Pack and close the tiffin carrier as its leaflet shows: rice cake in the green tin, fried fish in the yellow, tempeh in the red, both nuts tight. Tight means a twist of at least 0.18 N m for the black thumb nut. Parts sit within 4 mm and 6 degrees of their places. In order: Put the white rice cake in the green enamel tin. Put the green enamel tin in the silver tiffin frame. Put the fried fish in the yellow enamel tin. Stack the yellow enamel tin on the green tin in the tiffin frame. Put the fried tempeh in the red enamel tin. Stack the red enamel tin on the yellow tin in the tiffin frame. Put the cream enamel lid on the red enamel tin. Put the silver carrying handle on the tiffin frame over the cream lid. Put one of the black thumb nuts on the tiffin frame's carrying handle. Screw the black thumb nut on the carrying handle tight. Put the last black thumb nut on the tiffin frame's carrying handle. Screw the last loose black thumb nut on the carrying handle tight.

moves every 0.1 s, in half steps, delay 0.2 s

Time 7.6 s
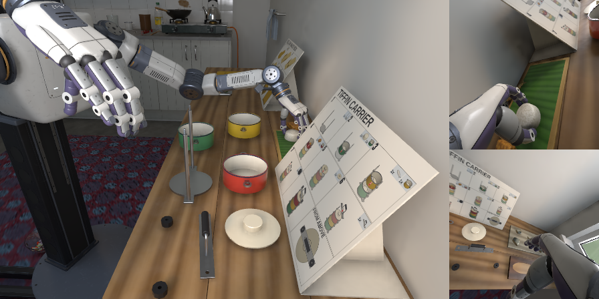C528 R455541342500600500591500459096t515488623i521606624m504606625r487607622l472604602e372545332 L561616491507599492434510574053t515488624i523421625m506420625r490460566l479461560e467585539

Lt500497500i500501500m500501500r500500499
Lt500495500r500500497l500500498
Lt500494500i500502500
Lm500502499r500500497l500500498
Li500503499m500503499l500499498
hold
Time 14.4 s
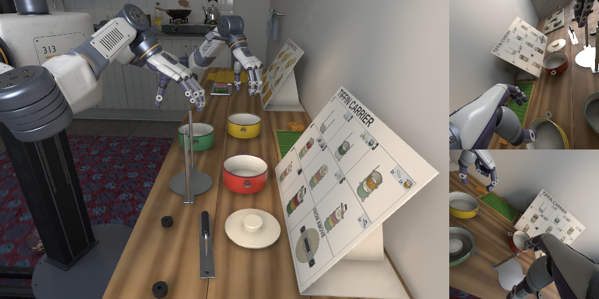C528 R468571439500600500599500489096t515488623i521606624m504606625r487607622l472604602e420544365 L518576496500600498438501578058t515490625i524417625m507417625r490460566l478461559e459577563

R512556612501490499500 L530492507
R512556612501490499500e535504587 L511494503501494499500
R511564605501488499500e528498582
R509568595501488499500e522504577
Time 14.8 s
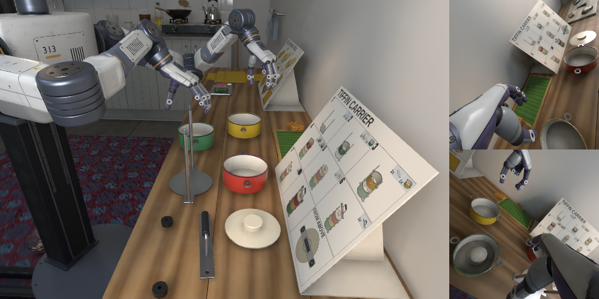C528 R471581461500600499600500497096t515488623i521606624m504606625r487607622l472604602e429546381 L530572499499600499425500567058t515490625i524417625m507417625r490460566l478461559e464574559

R508570571501490499500e512524558 L500500500
R507566547e505546540
R504544521501496499500e498540518
R500526508
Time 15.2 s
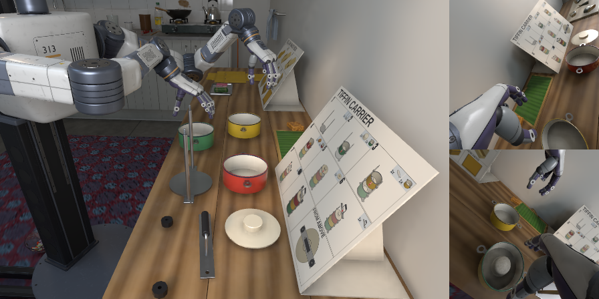C528 R472594479500600499600500504096t515488623i521606624m504606625r487607622l472604602e434547396 L530572499500600500425500566058t515490625i524417625m507417625r490460566l478461559e464574559

hold
R500502500500500500500
hold
R501500499
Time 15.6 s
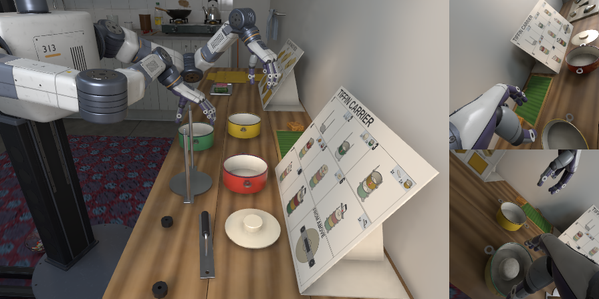C528 R473600482501600500600499506096t515488623i521606624m504606625r487607622l472604602e434552398 L530572499500600500425500566058t515490625i524417625m507417625r490460566l478461559e464573559

hold
Rt500499500i500502500
Rt500493497i500508496m500505498r500502499
Rt498486492i500517490m500511493r500509495l500505497
